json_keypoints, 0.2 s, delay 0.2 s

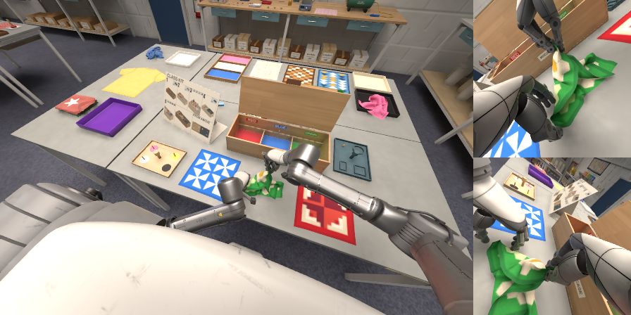R 540 12 99, 0 0 -100, 51 86 0, 0, tips 17 40 136, 25 54 136, 7 54 137, -12 51 131. L 434 106 32, 0 0 -100, -100 1 0, 51, tips 13 -17 134, 25 -85 136, 7 -85 135, -11 -86 132. Base. Head 20 54. Camera 122 24 743, 54 20 -82, 34 -94 0
{"right": {"points": [540.8, 12.1, 218.7, 535.4, 3.1, 98.7, 545.5, 20.3, 98.6], "thumb": [16.7, 40.3, 135.9], "index": [24.8, 54.2, 135.6], "middle": [7.2, 54.4, 136.9], "ring": [-11.6, 51.4, 131.4]}, "left": {"points": [434.2, 105.8, 152.2, 398.2, 106.6, 32.4, 469.3, 105.7, 32.1], "thumb": [13.1, -17.4, 134.3], "index": [24.6, -84.9, 135.6], "middle": [6.7, -84.6, 135.5], "ring": [-11.2, -85.8, 131.7]}, "base": [0.0, 0.0, 0.000], "head": [0.351, 0.951]}

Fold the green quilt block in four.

{"right": {"points": [541.1, 12.6, 218.5, 535.6, 3.5, 98.6, 545.7, 20.8, 98.5], "thumb": [19.7, 64.3, 126.9], "index": [22.1, 43.0, 131.9], "middle": [5.8, 45.9, 132.7], "ring": [-11.6, 51.7, 131.4]}, "left": {"points": [434.8, 106.4, 138.8, 398.9, 106.9, 18.9, 469.7, 106.5, 18.6], "thumb": [12.8, -17.3, 134.3], "index": [24.6, -84.7, 135.5], "middle": [6.8, -85.0, 135.5]}, "base": [-0.2, 0.2, 0.001]}
